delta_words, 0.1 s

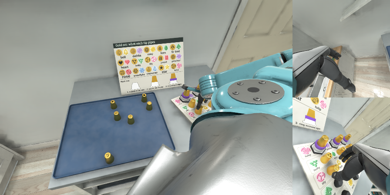R 279 502 443, 0 100 0, 63 0 78, 50, tips 15 14 125, 21 79 125, 4 79 126. L -506 -21 29, 0 100 0, 79 0 -62, 96, tips 15 12 123, 21 -106 124, 4 -106 125. Base. Head -52 46. Camera 1406, 0 72 69, 100 0 0

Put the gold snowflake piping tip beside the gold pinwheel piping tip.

R left 20 up 18 ccw 3t500500500i500500500m500501499 B500500500
